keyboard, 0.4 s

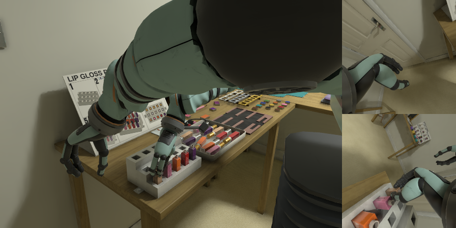R -32 397 579, -20 98 7, -41 -2 -91, 12, tips 13 25 104, 18 47 104, 4 52 106. L -160 283 419, 0 100 0, 99 0 -15, 30, tips 13 -18 105, 18 -60 105, 3 -61 105. Base. Camera 466, 0 37 93, 100 0 0

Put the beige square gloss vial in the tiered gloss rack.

R> z14 thumb 0 -6 0 index 0 9 0 middle 0 9 -1 L> x1
